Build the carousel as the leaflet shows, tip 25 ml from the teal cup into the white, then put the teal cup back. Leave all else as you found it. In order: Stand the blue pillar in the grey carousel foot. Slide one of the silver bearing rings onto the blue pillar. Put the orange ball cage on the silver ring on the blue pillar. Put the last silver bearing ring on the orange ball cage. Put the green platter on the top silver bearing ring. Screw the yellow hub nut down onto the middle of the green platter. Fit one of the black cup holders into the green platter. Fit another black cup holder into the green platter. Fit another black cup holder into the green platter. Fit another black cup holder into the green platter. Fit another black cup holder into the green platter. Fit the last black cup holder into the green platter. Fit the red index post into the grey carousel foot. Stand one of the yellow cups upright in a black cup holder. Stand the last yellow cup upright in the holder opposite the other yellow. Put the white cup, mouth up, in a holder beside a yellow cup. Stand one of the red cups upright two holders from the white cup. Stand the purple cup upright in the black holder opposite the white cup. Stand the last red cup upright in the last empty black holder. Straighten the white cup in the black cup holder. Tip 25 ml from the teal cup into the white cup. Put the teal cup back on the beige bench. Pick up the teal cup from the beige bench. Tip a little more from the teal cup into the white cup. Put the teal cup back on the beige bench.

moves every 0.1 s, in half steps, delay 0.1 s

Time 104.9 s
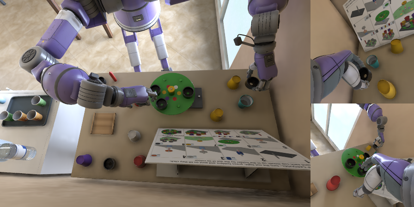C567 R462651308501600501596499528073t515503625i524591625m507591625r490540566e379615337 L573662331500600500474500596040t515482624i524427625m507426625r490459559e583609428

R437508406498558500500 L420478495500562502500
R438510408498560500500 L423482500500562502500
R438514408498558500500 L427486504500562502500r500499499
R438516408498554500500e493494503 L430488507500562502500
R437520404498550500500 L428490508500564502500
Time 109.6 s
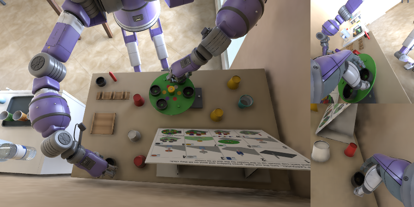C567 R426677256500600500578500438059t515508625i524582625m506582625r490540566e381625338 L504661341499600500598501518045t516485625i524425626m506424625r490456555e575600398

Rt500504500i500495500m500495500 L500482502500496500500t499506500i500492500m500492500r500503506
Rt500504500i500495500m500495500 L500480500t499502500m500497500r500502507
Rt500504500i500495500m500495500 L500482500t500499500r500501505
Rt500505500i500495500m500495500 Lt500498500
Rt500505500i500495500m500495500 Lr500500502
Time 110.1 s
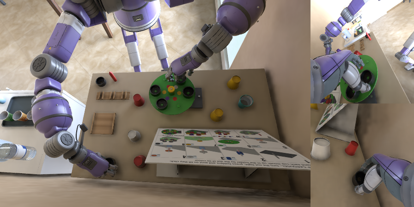C567 R426679256500600500578500438044t515514625i524573625m506573625r490540566e381626338 L504657341499600499598501520060t515491624i524416626m506416625r490460565e575598399

Rt500502500i500499500m500499500 L500500500
Rt500509499i499497499m500497499r500500499
Rt501518497i499493498m500493497r500500497
Rt501522496i499490498m500491497
R500496500r500500497 L502498500
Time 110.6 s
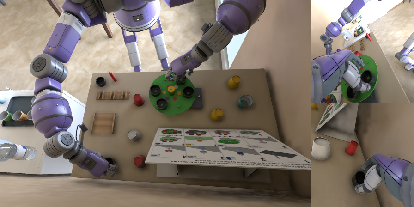C567 R426679256500600500578500438041t515516625i524571625m506572625r490541564e381626338 L504657341499600500598501520059t515490624i524416626m506416625r490460566e575598399

R500480500t502522496i499489498m499488497r500500497e497480496 L511482502
R503460504r500500497e492474500 L523464506
R509442517r500500497e479472506 L545452510
R521434535e468470512 L561452513
R535436556m500489496r500501497e460468516 L559462511
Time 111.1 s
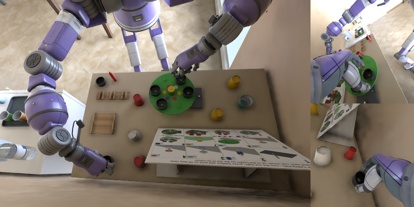C567 R427670258500600500578500438040t515516625i524571625m506571626r490541560e378621338 L511649343499600499598501520059t515490624i524416626m506416625r490460566e577598404

R550440572e459466520 L545474510
R558450581e468468516 L523488506502500500500
R564456581502500500500r500501499
R571462582
R575466582
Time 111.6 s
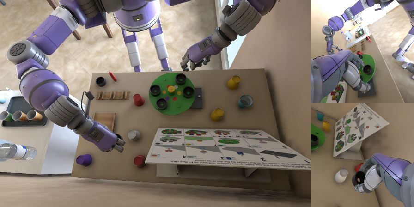C567 R442656278500600499578500437040t516516625i524571625m506571625r490542557e369613343 L519645344499600500598501520059t515490624i524416626m506416625r490460566e579599410

R578470577
R584472576e526472487
R587476571
R590478566
R595482561
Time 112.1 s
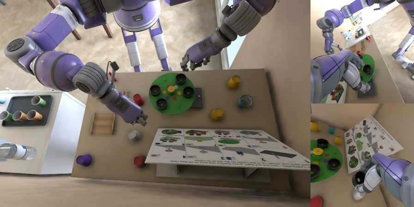C567 R464648298500600500578500437040t516516625i524571625m506571625r490542557e374607341 L519645344499600500598501520059t515490624i524416626m506416625r490460566e579599410

R598488555e570482474
R604496545e587482473
R604508535e591490477 L502500500
R598526522e588502479
R583542509
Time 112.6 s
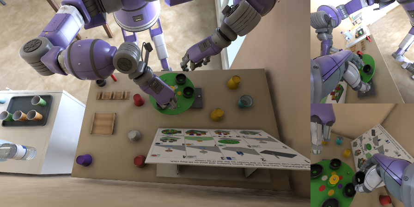C567 R491648310500600500578500437040t516516625i524571625m506571625r490542557e394603334 L519645344499600500598501520059t515490624i524416626m506416625r490460566e579599410

R551548500
R524546499
R506526499
hold
hold
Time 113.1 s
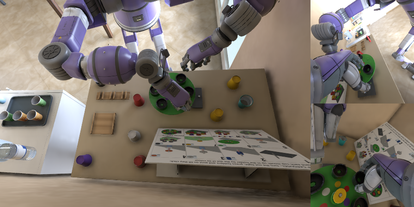C567 R501657311500600500578500438040t516516625i524571625m506571625r490542557e406607332 L519645344499600500598501520059t515490624i524416626m506416625r490460566e579599410

Rt500522496r500501499
hold
hold
R500516500500500498500t502534490i498484495m500484494r500500501
R500530500499500496500t505546483i497478493m499478491
R500532500t505547482i497477492m499478490
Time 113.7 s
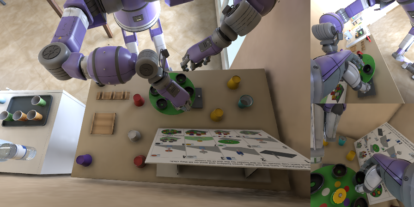C567 R501658310501600500578499438040t515516625i524570625m507571625r490543556e405608331 L519645344499600500598501520059t515490624i524416626m506416625r490460566e579599410

R500524500t505547481i497476492m499476490r500500499
R500522500
R500524500
R500526500e500508500
R500532500e500510500
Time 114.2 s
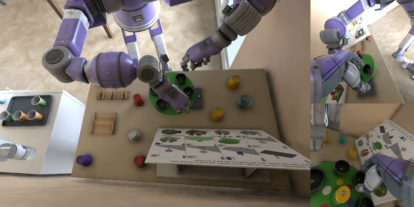C567 R501664310503600499578498438038t514517624i525570625m508571625r490543556e405612331 L519645344499600500598501520059t515490624i524416626m506416625r490460566e579599410

Re500510500
R498526498
R498512498
R496496499
R498486498500502500500
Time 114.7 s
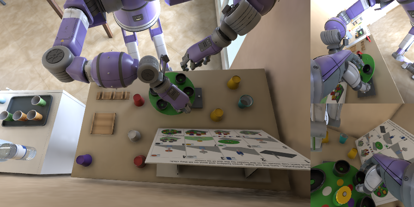C567 R501664311502600499578498438038t514517624i525569625m508571625r490543556e405612331 L519645344499600500598501520059t515490624i524416626m506416625r490460566e579599410

R498482500
R500484500
R500490500
hold
hold
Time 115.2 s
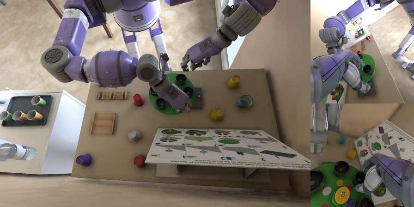C567 R501663310503600499577497437039t515516624i525569625m508570625r490543556e405611331 L519645344499600500598501520059t515490624i524416626m506416625r490460566e579599410

Rt503538489i497483495m498483494 L516496499500494500500t500501500m501499500
Rt501514498i499494499m499494498 L536494497500488500500
R500492500502502502500t500499500i500501500m501500500 L560504497500480500500m500499500
Ri500501500m501501500 L576518494500470500500
R500496502500502502500t500499500i500502500m500502500 L584528492500460500500
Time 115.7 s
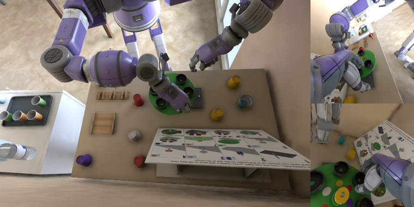C567 R501662310503600499577497436043t515513625i525570625m508571625r490543556e405611331 L528645343499600500595501531060t515491624i524416626m506415625r490460566e580600414

R498498502t500499500i500502500m500502500 L586532494500452498500
R498478500500498500500t500497500i500505500m500505500r500499502 L590536493500446498500
R493452503500492500500t500495500i500510500m500510500r500499505 L590536491500448498500
R468434514500482502500t500492500i499515500m499514500r500497506e461464507 L584534492500458498500
R438434528498472502500t500491500i499514500m499513500r500498506e433462513 L572532494500468498500
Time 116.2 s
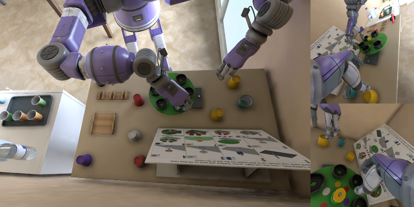C567 R500654311502600499579497439056t515509624i525579625m508580626r490542559e404608332 L552654341499600500573501569060t515491624i524416626m506415625r490460566e583608427

R412446539496464503500t500494500r500499505 L558526495500478500500
R399464546496460503500t500498500 L540516496500488500500
R393482549496452503500r500500502 L520508498500494498500
R395492548496446503500 L506504499
R401498545496444503500 L500500500
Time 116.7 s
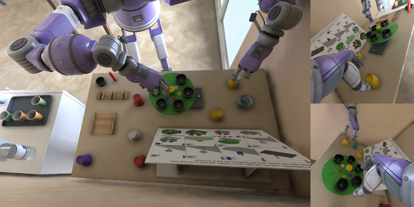C567 R475644322502600495596497472073t515502625i524591625m507591626r490540565e380604338 L563659340500600500561500579060t515491624i524416626m506415625r490460566e583611431

R408500542494442503500
R412504541494440503500e435520543
R416506538494442503500e441514544
R418508538496440501500
R416510538496438499500
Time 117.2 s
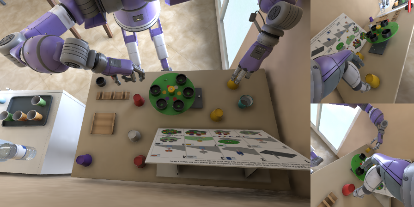C567 R451644333504599490597499525073t515503625i524591625m507591626r490540566e360610350 L563659340500600500561500579060t515491624i524416626m506415625r490460566e583611431

R412514539496438499500
R408518540494438499500
R402522543496438499500
R395526546496438499500
R393534547497444496500
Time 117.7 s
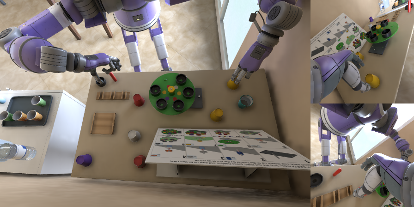C567 R424648345514598489564500577073t515503625i524591625m507591626r490540566e345615367 L563659340500600500561500579060t515491624i524416626m506415625r490460566e583611431

R397542546498452498500
R402554543500460498500
R421562535500468500500
R446562525500476500500
R474550511500484500500
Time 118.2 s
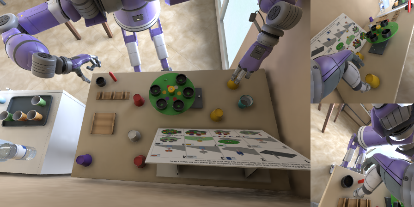C567 R403661354520598492536500593073t515503625i524591625m507591626r490540566e337615382 L563659340500600500561500579060t515491624i524416626m506415625r490460566e583611431

R491528504
hold
hold
R500500500
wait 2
R506522499t500504500i500495500m500495500
R510542498
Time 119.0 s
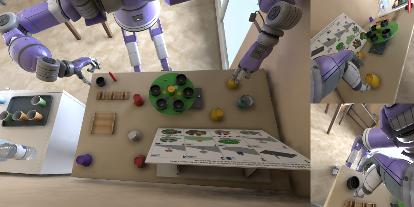C567 R401666355520598493532500595073t515503625i524591625m507591626r490540566e336616384 L563659340500600500561500579060t515491624i524416626m506415625r490460566e583611431

R511550496t500504500i500495500m500495500
R509548496t500504500i500495500m500495500
R508538499t500504500i500495500m500495500
R506528499t500504500i500495500m500495500
R502514498498500502500t500504500i500495500m500495500
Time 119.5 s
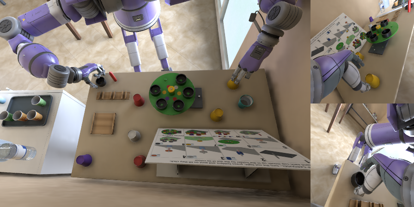C567 R404677355520598494531500595059t515509625i524582625m507583626r490540566e337619381 L563659340500600500561500579060t515491624i524416626m506415625r490460566e583611431

R500504500t500504500i500495500m500495500
Rt500504500i500495500m500494500
Rt500504500i500495500m500494500
R500500500t500504500i500495500m500494500
Rt501500500i500495500m500494500
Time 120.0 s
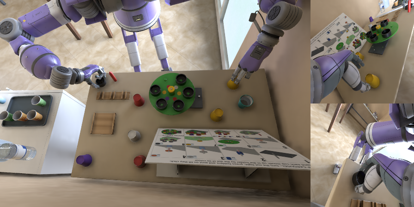C567 R404679354519598493531501595045t515514625i524574625m507574626r490540566e338619380 L563659340500600500561500579060t515491624i524416626m506415625r490460566e583611431

Rt500503500i500498500m500498499
Rt501512498i499496499m500496498r500500499
Rt501521496i499493498m499493497r500500497
Rt501522496i499491498m499491497
R500496500t501522496i499489498m500489497r500500497
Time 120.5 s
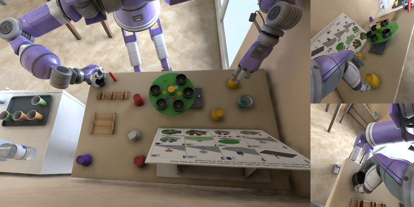C567 R404679354519598493531501595041t515516624i524572625m506572625r490540564e338619380 L563659340500600500561500579060t515491624i524416626m506415625r490460566e583611431

R500480500i499488498r500500497
R504458497t502521496
R514440487500504498500r500500497
R528428474500508500500e511492471
R551428458500512500500r500501497e522490447
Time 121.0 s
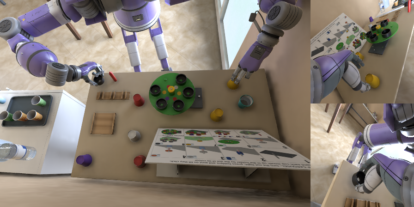C567 R405671353520598493533501595040t515516624i524572626m507571625r490540560e338618380 L563659340500600500561500579060t515491624i524416626m506415625r490460566e583611431

R573432445500516500500e540494423
R589442444502522500500e546498420
R597452451500526500500r500501499e553498423
R604458458500528500500e554494429 L500500500
R608466467500530498500e557486436
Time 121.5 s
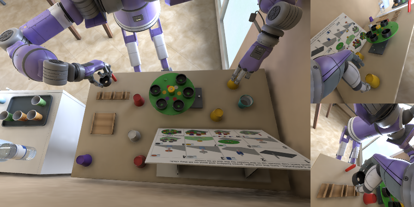C567 R425654340517598490548501588040t515516624i524572626m507571625r490541557e348617361 L563659340500600500561500579060t515491624i524416626m506415625r490460566e583611431

R614472476498532498500r499501499
R615478484498534498500
R617484496500532498500
R617490506500530498500e572484452
R619500516498528498500e579480454
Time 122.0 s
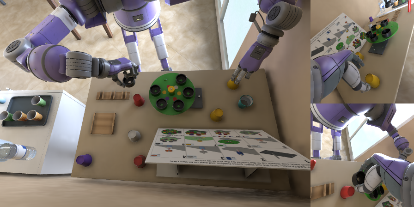C567 R455647335513598486571501570040t515516624i524572626m507571625r489543555e366613345 L563659340500600500561500579060t515491624i524416626m506415625r490460566e583611431

R615510525498524498500e578484461
R604528535500518498500e577492467
R586542537500514498500e565500476
R554550526500510498500e544510486
R525546516
